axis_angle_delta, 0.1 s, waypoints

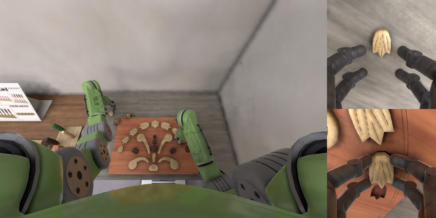R 319 -126 55, -13 -7 -99, 48 -88 0, 21, tips 18 -19 145, 18 18 145, -18 22 146, -18 -22 146. L 545 404 41, 0 0 -100, -51 86 0, 40, tips 18 28 146, 18 -28 147, -18 -28 147, -18 28 147. Base. Head 0 60. Camera 99 1 835, 49 0 -87, 0 -100 0

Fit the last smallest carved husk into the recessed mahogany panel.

right position: 0.2 0.1 -0.2; rotation: 0.00 -0.69 -0.72 0.5; gripper: 0.7; thumb: 0.0 1.3 -0.6; index: 0.0 -1.9 -0.8; middle: 0.1 -2.4 -1.0; ring: 0.1 2.5 -1.1
left position: -0.1 0.0 -0.9; rotation: -0.38 -0.68 -0.62 0.4; gripper: 3.9; thumb: 0.0 0.0 0.0; index: 0.0 0.0 0.0; middle: 0.0 -0.1 0.0; ring: 0.0 0.0 0.0
base: 0.0 0.0 0.0
head: -0.6 -0.3
